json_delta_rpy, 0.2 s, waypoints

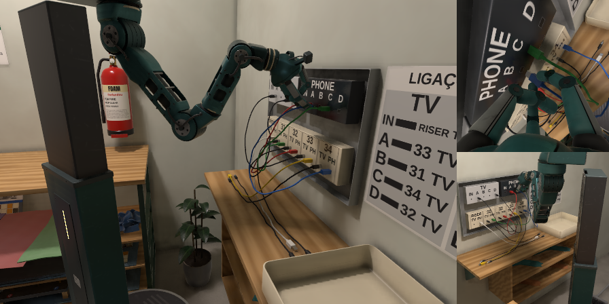R 343 -512 399, 46 -46 -76, -55 53 -65, 24, tips 0 30 106, 14 8 154, -13 7 153. Base. Camera -421 -826 493, 75 60 -30, 63 -78 1

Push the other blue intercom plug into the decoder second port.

{"arm": {"position": {"x": 0.6, "y": -0.2, "z": -0.5}, "rotation": {"roll": 0.0, "pitch": 0.1, "yaw": 0.1}, "grip": 0.06, "thumb": {"thumb_x": 0.0, "thumb_y": 0.1, "thumb_z": -0.1}, "index": {"index_x": -10.4, "index_y": -5.1, "index_z": -4.8}, "middle": {"middle_x": 10.7, "middle_y": -5.9, "middle_z": -5.5}}}
